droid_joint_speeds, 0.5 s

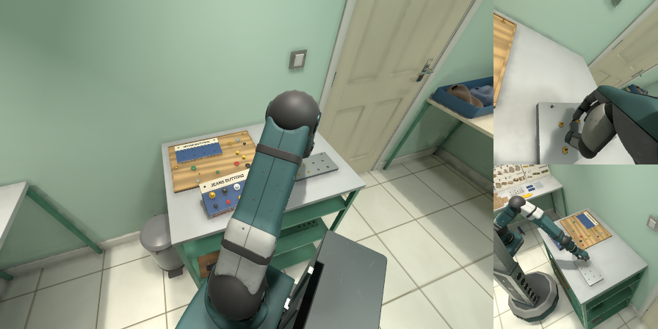R joints 85 40 103 1 0, 124 -601 50, 0 1 -100, 8 -100 -1, 0, tips 17 35 106, 19 56 108, 7 45 65. Torso joints 655. Base. Head -60 46. Camera -20 103 748, 35 -60 -72, -87 -50 0

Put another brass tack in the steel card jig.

[0.23, 0.20, -0.31, 0.10, 0.00, 1.00, 0.000, 0.000, 0.000, 0.000, 0.000, 0.000, 0.000, 0.000, 0.000, 0.000, 0.000, 0.000, 0.000, 0.00, 0.00]
